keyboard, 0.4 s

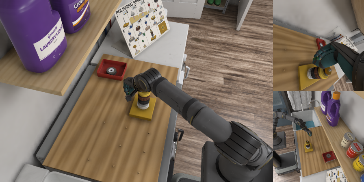R -11 698 571, -2 100 2, -51 -3 86, 7, tips 13 30 104, 20 49 105, 5 50 105. Base. Camera 902, 2 76 64, 100 -3 0

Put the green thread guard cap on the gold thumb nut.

> d45 r4 w40 i1 q1 x7
